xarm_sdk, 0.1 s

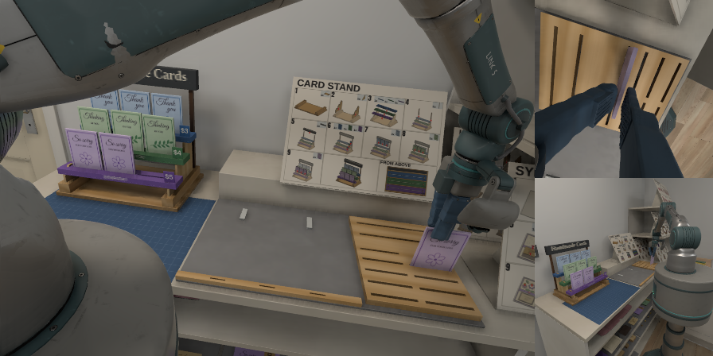R 183 -688 127, 6 -2 -100, -93 36 -7, 11. Base. Camera -216 -193 478, 86 -25 -45, -24 -97 8
arm.set_servo_cartesian([183.4, -687.8, 127.0, -176.2, 0.0, -110.9])
arm.set_gripper_position(100)
base.move(0.0, 0.0, 0.0)

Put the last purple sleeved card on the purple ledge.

arm.set_servo_cartesian([184.5, -689.1, 107.3, -176.1, -0.1, -110.9])
arm.set_gripper_position(95)
base.move(0.0, -0.1, 0.0)
